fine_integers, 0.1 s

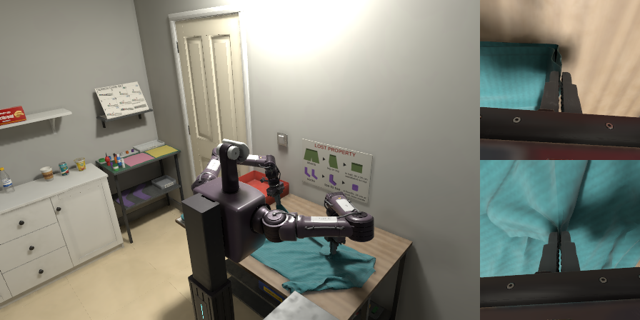R 433 -274 81, 0 0 -100, -38 -92 0, 3. L 589 190 106, 13 -10 -99, 99 0 13, 3. Base. Camera -697 -884 1100, 63 68 -39, 71 -70 -7
43324,-27437,8110,-30809,6141,-27,269,58876,18963,10604,21140,20919,313,280,0,0,0

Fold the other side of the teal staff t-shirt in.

42451,-27987,7779,-30838,6072,-25,48,56763,19013,10178,20950,20667,740,576,-10,1,0
